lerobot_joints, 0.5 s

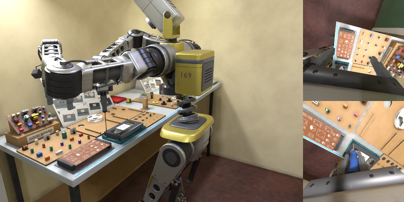R joints 106 -15 -107 85 -72 71 50, 316 148 965, 0 0 -100, 71 -71 0, 25. L joints 55 87 -41 122 96 -103 -55, 323 374 1042, 0 0 -100, 100 0 0, 110. Torso joints 436. Base. Camera -421 881 1304, 52 -80 -30, -84 -54 -2
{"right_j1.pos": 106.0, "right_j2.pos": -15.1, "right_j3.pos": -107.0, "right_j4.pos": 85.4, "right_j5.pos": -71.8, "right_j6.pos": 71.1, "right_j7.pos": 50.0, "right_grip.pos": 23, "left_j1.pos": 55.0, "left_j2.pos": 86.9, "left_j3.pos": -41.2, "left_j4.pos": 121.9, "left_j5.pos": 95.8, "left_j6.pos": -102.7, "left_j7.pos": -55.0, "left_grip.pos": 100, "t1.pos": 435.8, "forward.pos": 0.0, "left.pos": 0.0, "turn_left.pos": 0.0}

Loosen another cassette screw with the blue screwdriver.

{"right_j1.pos": 100.6, "right_j2.pos": -13.5, "right_j3.pos": -103.4, "right_j4.pos": 85.7, "right_j5.pos": -78.1, "right_j6.pos": 75.4, "right_j7.pos": -17.3, "right_grip.pos": 0, "left_j1.pos": 55.0, "left_j2.pos": 86.7, "left_j3.pos": -41.1, "left_j4.pos": 121.7, "left_j5.pos": 95.8, "left_j6.pos": -102.9, "left_j7.pos": -55.1, "left_grip.pos": 100, "t1.pos": 435.4, "forward.pos": 0.0, "left.pos": 0.0, "turn_left.pos": 0.0}
